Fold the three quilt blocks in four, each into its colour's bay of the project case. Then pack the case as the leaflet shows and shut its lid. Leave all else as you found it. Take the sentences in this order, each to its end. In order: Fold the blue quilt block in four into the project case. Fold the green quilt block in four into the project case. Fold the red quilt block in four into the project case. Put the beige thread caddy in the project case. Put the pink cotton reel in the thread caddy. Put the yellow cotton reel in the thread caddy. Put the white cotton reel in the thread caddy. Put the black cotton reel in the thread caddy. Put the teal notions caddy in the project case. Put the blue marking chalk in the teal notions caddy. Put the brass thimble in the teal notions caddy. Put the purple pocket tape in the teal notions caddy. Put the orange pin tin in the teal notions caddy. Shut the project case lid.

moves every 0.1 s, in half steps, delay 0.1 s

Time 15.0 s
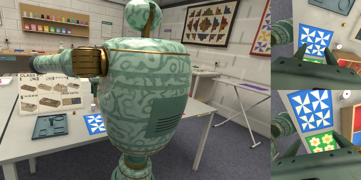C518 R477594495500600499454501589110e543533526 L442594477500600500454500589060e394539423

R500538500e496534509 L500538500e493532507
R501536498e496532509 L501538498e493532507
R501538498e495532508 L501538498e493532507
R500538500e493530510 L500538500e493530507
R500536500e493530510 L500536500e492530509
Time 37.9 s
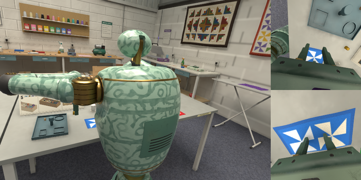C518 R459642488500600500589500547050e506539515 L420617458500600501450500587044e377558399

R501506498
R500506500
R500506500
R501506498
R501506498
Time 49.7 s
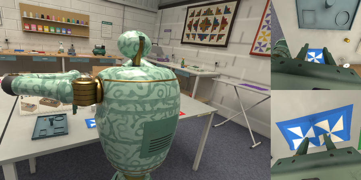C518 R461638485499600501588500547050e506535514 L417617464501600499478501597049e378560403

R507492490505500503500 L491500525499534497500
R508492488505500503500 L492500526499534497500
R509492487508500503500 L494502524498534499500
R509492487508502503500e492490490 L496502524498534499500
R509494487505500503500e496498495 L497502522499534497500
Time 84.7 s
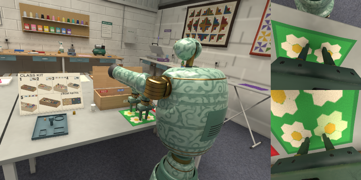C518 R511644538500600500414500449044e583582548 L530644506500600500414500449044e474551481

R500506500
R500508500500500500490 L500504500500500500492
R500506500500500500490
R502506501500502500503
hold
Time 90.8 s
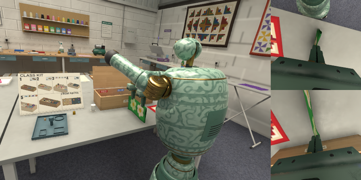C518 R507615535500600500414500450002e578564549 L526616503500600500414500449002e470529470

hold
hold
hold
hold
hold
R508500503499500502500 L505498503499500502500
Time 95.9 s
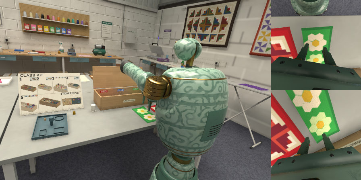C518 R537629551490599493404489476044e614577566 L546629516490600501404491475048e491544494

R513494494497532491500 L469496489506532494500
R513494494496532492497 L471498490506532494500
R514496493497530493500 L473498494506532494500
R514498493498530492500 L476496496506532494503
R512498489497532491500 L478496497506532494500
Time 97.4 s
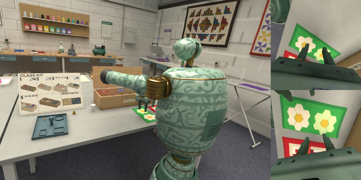C518 R545630542492599490422499562045e618571569 L528630517512598513422501563046e465557469

R507510478497532501500 L481510514504534498500
R507510478499532502500 L483510515504534498500
R507510478499532502500 L487512516504532498500
R507510483496528502500 L490510512504526498500
R504508486497520501500 L493508510503520499500
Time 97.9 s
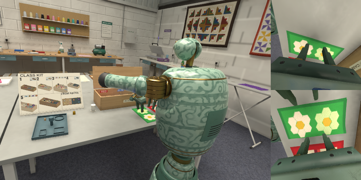C518 R546633537488599492444500583045e620572569 L524633521518598511444501583046e463562466

L497502505
R501500496500502500500 L499500502
hold
hold
R494508498 L503508499
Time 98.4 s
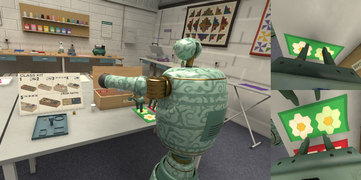C518 R547634536487599492450500586045e620572569 L523634522519598511450500586046e463563466

R487518494 L504518501
R482524491 L503522502501500498500
R482524491 L502522504
R482522491501500503500 L503522502
R486520493 L503520502
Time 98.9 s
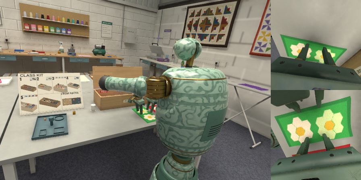C518 R543639534487599492449500586045e616576567 L523639523520597511450500586046e464566466

R492514494 L502512501
hold
hold
hold
hold
R500502500
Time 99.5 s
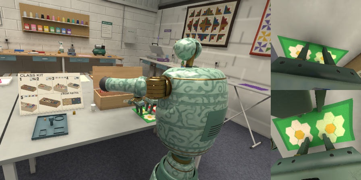C518 R541642533486599492449500586045e615578566 L524641523520597511450500586046e464568466

R500504500
R501506498
R501506498
R501506498
R500506500
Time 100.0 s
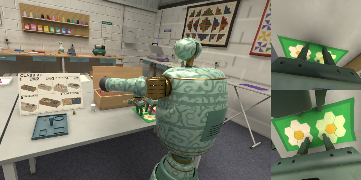C518 R541643533486599492450500586045e615579566 L524641523520597511450500586046e464568466

R500506500
R500500500
hold
hold
R501500498
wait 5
R503500499
R506502502
R507502504
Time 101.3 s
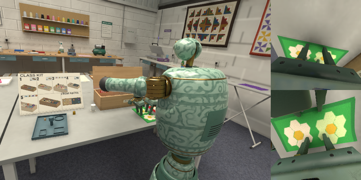C518 R541644533486599492449500586045e615579566 L524641523520597511450500586046e464568466

R507502504
R508502503
R508504503
R507504504
R508504506
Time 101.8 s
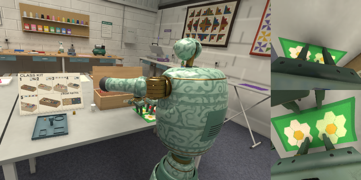C518 R543644534486599492450500586045e617579566 L524641523520597511450500586046e464568466

hold
hold
hold
R503494499 L503500502
R506486502501500498500 L505500503499500502500
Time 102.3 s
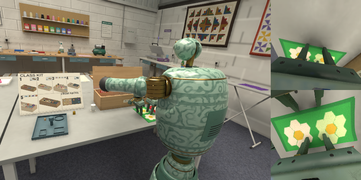C518 R544644535486599492450500586045e618579566 L524641523520597511450500586046e464568466

R508482506 L508500503496500507500
R514486507 L508500503492500516500
R521490512 L509500504487500523500
R524496514 L507500504486500524500
R519506510 L507502504492500516500
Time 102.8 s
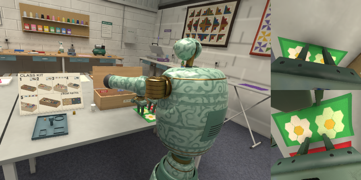C518 R548640537486599492450500586045e621576568 L526642524508600504450500586046e469565474

R509512504 L505502503
R503510499
L503500499
hold
R502498501500502500500
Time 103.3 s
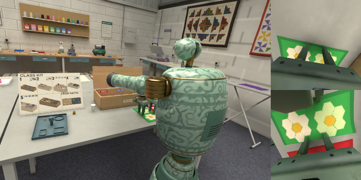C518 R549642538486599492450500586045e624577568 L527642525503600502450500586046e473564479

R500498500
hold
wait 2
R500502500 L499500497
R500504500 L499502497
R501506498 L501506498
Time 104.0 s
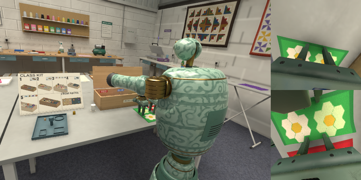C518 R549643538486599492450500587045e624577568 L526642524503600502450500586046e473564479

R501506498 L500508500
R501506498 L500506500
R500506500 L500506500
R500500500 L501498498
L500496500
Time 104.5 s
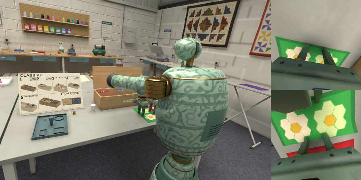C518 R550644538486599492450500587045e624578567 L527644524503600502450500586046e473565479

hold
R501500498
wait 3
L501502498
R501502498 L501504498
R499504497 L501506498
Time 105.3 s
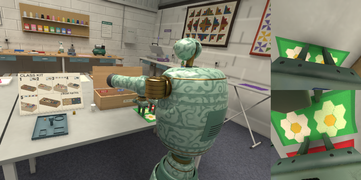C518 R550644538486599492450500587045e624578568 L527644524503600502450500586046e473565479

L500506500
R500506500
R500506500500500500494
L500506500500500500500
hold
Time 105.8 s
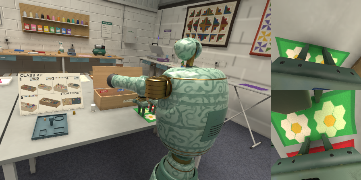C518 R549644538486599492450500587040e624578567 L527644524503600502450500586046e473565479

R500504500
R500504500500500500496 L500504500500500500493
hold
R500506500
hold
R500504500500500500495 L501506498500500500497
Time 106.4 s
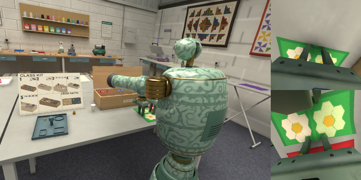C518 R549644538487599492450500587036e624578567 L527644525503600502450500586039e473565479

hold
R500506500500500500495 L500506500500500500494
hold
R500506500500500500495 L500504500500500500496
hold
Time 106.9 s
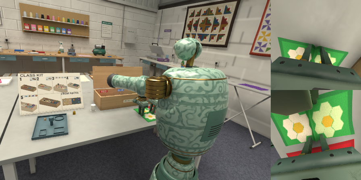C518 R549644538486599493450500587021e624578567 L527644524503600502450500586027e473565479

R500504500500500500496 L498506499500500500495
hold
R500506500500500500494 L498506499501500498495
hold
R501506498500500500497 L498506499500500500495
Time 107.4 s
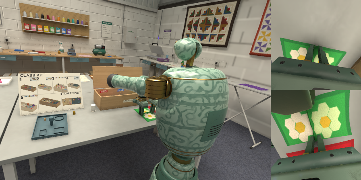C518 R549644538486599493450500587012e624578567 L527644525503600502450500587017e473565479

hold
R501506498498500499497 L500506500500500500496
hold
L501504498500500500497
hold
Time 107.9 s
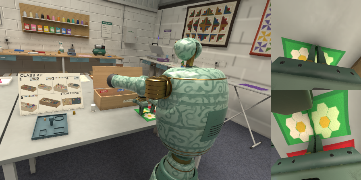C518 R549644538487599492450500587004e624578567 L527644525503600502450500586002e473565479

R500504500 L498506499500500500505
hold
R500506500
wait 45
L500506500500500500495
hold
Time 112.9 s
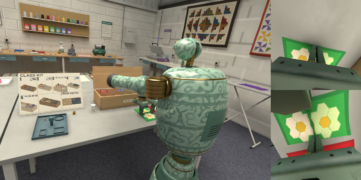C518 R549644538487599492450500587004e624578567 L527644525503600502450500587004e473565479

hold
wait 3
R500498500 L498500499
R500488500 L499492497
R500476500 L500478500
R501466498 L501466498
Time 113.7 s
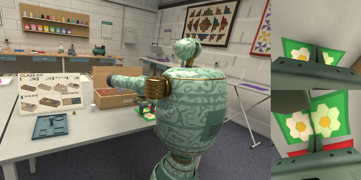C518 R549642538487599492450500587004e624578568 L526643524503600502450500587002e473565479

R501464498 L501464498
R500466500 L498466499
R500474500 L500472500
R501480498 L500480500
L501490498
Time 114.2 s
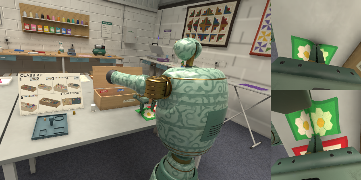C518 R549634538487599492450500587004e624572569 L526635524503600502450500586002e472559479

R500496500
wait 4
L500500500
hold
hold
hold
R501486498 L501488498
